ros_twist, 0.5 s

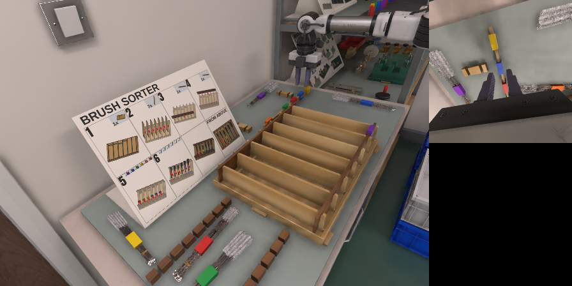R 849 -259 889, 0 0 -100, -100 0 0, 26. Base. Camera 455 673 1308, 58 -57 -58, -75 -65 -10

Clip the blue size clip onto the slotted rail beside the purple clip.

twist: {linear: {x: 0.000, y: 0.001, z: -0.032}, angular: {x: 0.00, y: 0.00, z: 0.00}}
gripper: {position: 0.026}
cmd_vel: {linear: {x: 0.000, y: 0.000}, angular: {z: 0.000}}
